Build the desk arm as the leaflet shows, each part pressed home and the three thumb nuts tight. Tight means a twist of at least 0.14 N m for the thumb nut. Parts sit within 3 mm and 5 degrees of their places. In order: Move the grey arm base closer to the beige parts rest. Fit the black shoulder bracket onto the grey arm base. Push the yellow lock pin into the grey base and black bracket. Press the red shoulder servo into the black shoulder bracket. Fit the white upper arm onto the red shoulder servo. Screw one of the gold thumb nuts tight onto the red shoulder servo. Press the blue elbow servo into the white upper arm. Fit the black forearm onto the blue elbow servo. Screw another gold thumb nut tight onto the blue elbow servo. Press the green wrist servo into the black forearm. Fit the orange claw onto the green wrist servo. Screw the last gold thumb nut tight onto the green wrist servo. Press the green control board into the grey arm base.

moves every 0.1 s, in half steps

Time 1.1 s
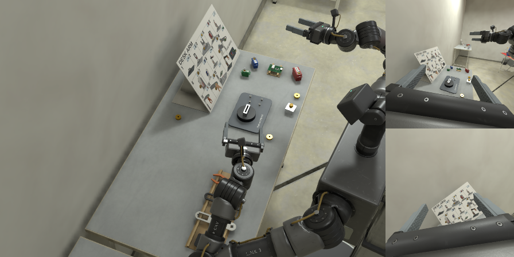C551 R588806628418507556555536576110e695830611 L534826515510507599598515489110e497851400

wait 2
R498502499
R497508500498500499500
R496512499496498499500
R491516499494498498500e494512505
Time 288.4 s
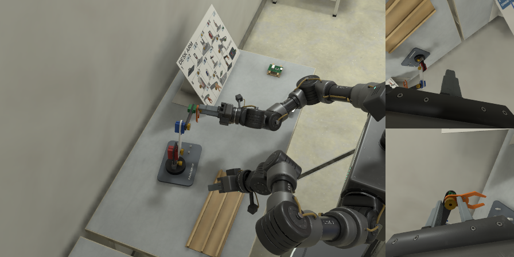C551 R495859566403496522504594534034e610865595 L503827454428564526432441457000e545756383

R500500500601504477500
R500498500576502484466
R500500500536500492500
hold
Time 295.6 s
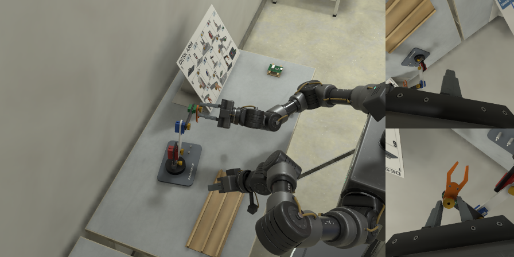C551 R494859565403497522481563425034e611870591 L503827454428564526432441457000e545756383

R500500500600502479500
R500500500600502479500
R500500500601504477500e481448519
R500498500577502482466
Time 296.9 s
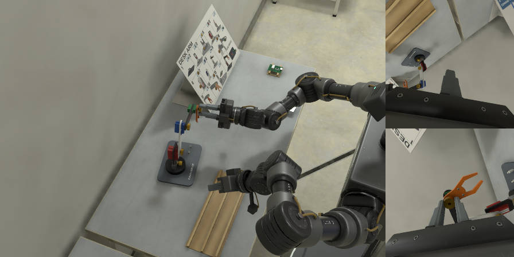C551 R494859565403497522488590458024e608863595 L503827454428564526432441457000e545756383

R500500500397496522500
R500500500399496523500e515546476
R501500498402498522500
R501502498400498521500
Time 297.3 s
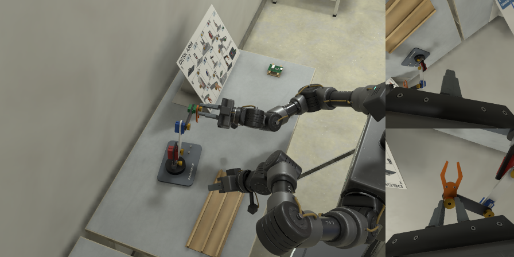C551 R494859565403497522478532408024e612873590 L503827454428564526432441457000e545756383

R498502499400496521500e512542467
R498502499400496521500
R498502499400498521500e511540458
R498502499399498523500
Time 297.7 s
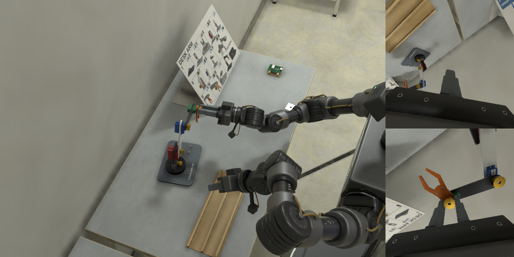C551 R494859565403497522481457412024e615883582 L503827454428564526432441457000e545756383

R498502499400498521500e508538451
R500502497399498523500
R498502496399498523500e506534445
R497502498397498522500
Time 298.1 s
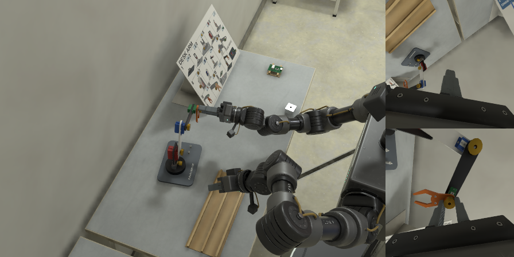C551 R494859565403497522496405468024e616891571 L503827454428564526432441457000e545756383

R498502499400498521500
R498502499400498521500e502526440
R498502499399496523500
R498502499402498522500
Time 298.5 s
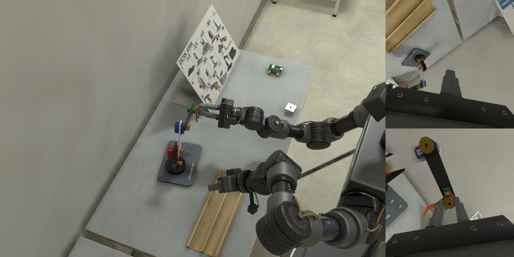C551 R494859565403497522513410542024e616896557 L503827454428564526432441457000e545756383

R500500497400498521500e495514429
R498500499400498521500
R498500499400498521500e492504432
R500500500397498522500
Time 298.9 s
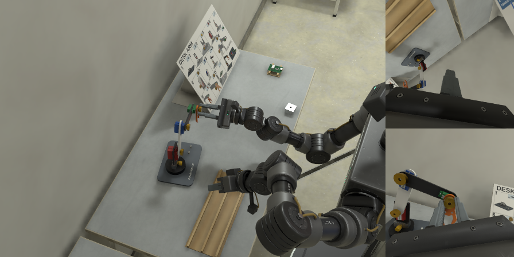C551 R494859565403497522522467592024e615898542 L503827454428564526432441457000e545756383

R500500500421498517500e494498461
R500500500461500509500
hold
hold
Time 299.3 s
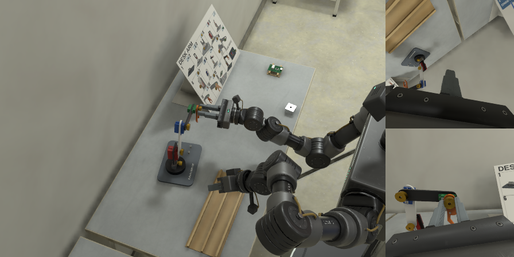C551 R494860565403497522523494597024e614898537 L503827454428564526432441457000e545756383

hold
R500498500503500500510
hold
R500500500500500500500
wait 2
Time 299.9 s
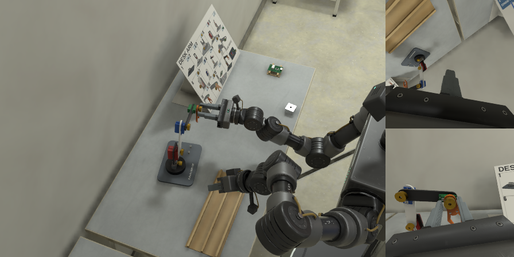C551 R494859565403497522522493597034e614898537 L503827454428564526432441457000e545756383

R502498501526502494500
R500498503569502486500e507502552
R502498504594502480500
R500498503600504479500e509494573
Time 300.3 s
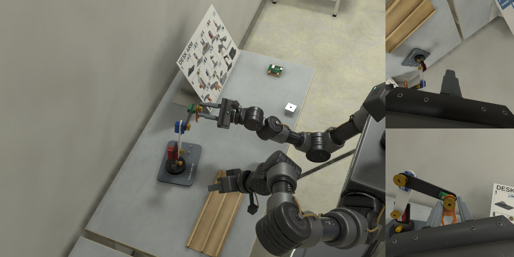C551 R494859565403497522521450584034e615898546 L503827454428564526432441457000e545756383

R500498500600502479500
R500500500601502477500
R500500500600504479500e502480566
R500500500600502479500
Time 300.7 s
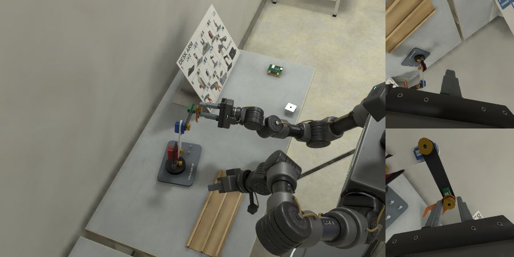C551 R494859565403497523509404525034e616895561 L503827454428564526432441457000e545756383

R500500500601502477500
R500500500600502479500e495470558
R500498500601504477500
R500500500598504478500e493464554
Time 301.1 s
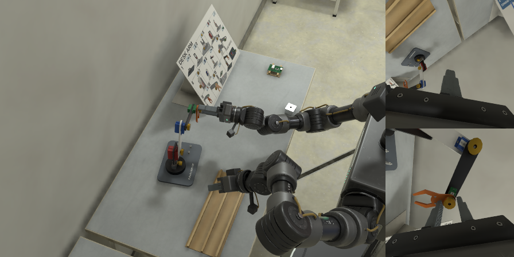C551 R494859566403497522492413451034e616889574 L503827454428564526432441457000e545756383

R500498500601502477500
R500500500601502477500
R501500498600502479500e489460542
R500500500601504477500
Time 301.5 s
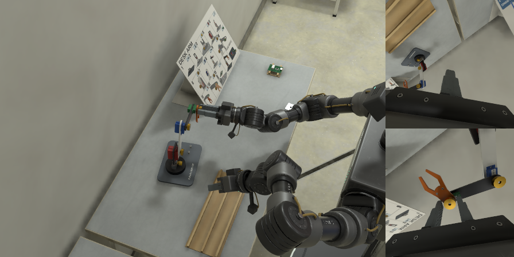C551 R494859565402497522479474406034e614880584 L503827454428564526432441457000e545756383

R500498500600504479500e486454537
R498498499600502479500
R500500500601502477500
R500500500601502477500e484452528
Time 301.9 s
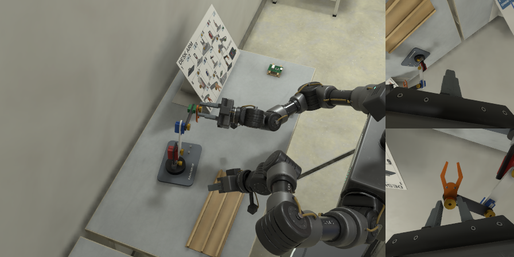C551 R494859565403497522479549415034e611871591 L503827454428564526432441457000e545756383

R500500500601504477500
R500498500597504479500
R500500500600502479500e482448521
R500500500600502479466
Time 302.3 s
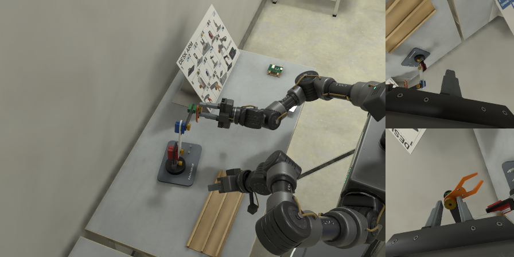C551 R494859565403497522489593465034e608860597 L503827454428564526432441457000e545756383

R500500500575502483500
R500500500533502492500
hold
hold
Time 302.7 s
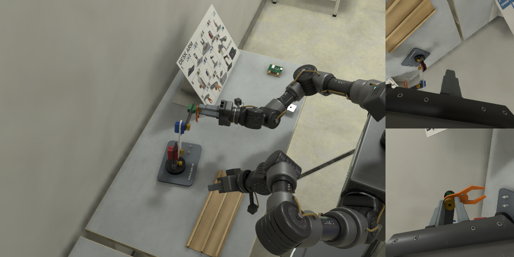C551 R494859566403497522499600509024e606855598 L503827454428564526432441457000e545756383

R500500500468498506500
R500500500424498516500e511534491
R501500498397498522500
R501498498391498524500
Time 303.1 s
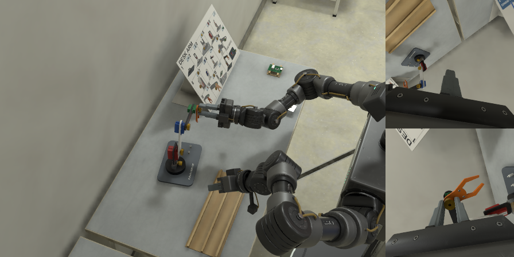C551 R494859566403498522491596472024e608862596 L503827454428564526432441457000e545756383

R500498500390496526500e519552477
R502498501391496524500
R502500501391498524500
R502500501390498526500e514548463
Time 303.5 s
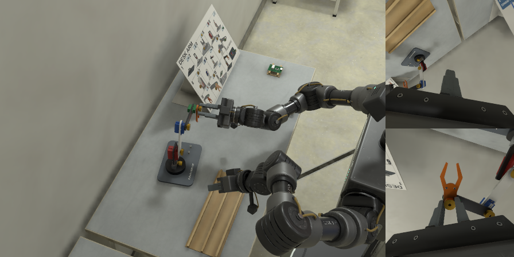C551 R494859565402498522478531407024e612874590 L503827454428564526432441457000e545756383

R502498501391498524500
R502498501391498524500
R502498501390498526500e511548454
R500498503390498526500
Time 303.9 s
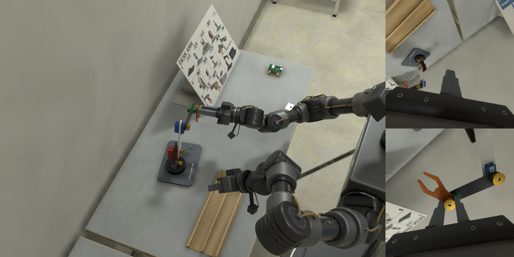C551 R494859565402497522483448416024e615883581 L503827454428564526432441457000e545756383

R500498503391498524500
R502498501391498524500e507536443
R502498501391498524500
R502498501392498525500e503530438
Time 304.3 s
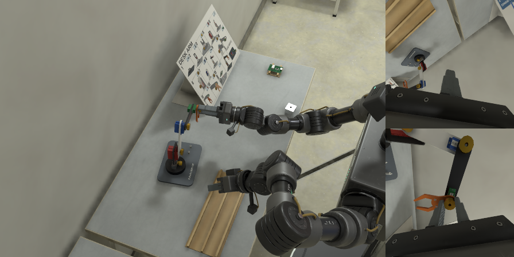C551 R494859565402498522499401483024e616892568 L503827454428564526432441457000e545756383

R502500501392498525500
R502500501391498524500
R502500501391498524500e496520428
R502498501392498523500
